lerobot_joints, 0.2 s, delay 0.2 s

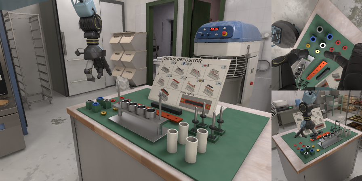R joints -53 59 -18 99 33 28 -8, 579 423 1084, 0 -1 -100, 93 36 0, 45, tips 0 -36 159, 30 121 160, 0 31 160, -30 121 160. Torso joints 894. Camera -15 -260 1277, 78 56 -28, 58 -82 -2
{"j1.pos": -52.6, "j2.pos": 59.4, "j3.pos": -17.7, "j4.pos": 98.6, "j5.pos": 33.4, "j6.pos": 27.7, "j7.pos": -8.1, "grip.pos": 29, "thumb_x.pos": 0.0, "thumb_y.pos": -36.4, "thumb_z.pos": 158.9, "index_x.pos": 30.3, "index_y.pos": 121.1, "index_z.pos": 160.2, "middle_x.pos": 0.0, "middle_y.pos": 31.4, "middle_z.pos": 159.8, "ring_x.pos": -30.3, "ring_y.pos": 121.1, "ring_z.pos": 160.2, "t1.pos": 894.4}

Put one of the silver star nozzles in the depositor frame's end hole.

{"j1.pos": -54.6, "j2.pos": 69.4, "j3.pos": -16.4, "j4.pos": 88.3, "j5.pos": 34.7, "j6.pos": 27.4, "j7.pos": -2.2, "grip.pos": 29, "thumb_x.pos": 0.0, "thumb_y.pos": -35.3, "thumb_z.pos": 158.5, "index_x.pos": 30.3, "index_y.pos": 124.6, "index_z.pos": 157.1, "middle_x.pos": 0.0, "middle_y.pos": 32.2, "middle_z.pos": 160.0, "ring_x.pos": -30.3, "ring_y.pos": 124.6, "ring_z.pos": 157.1, "t1.pos": 894.5}
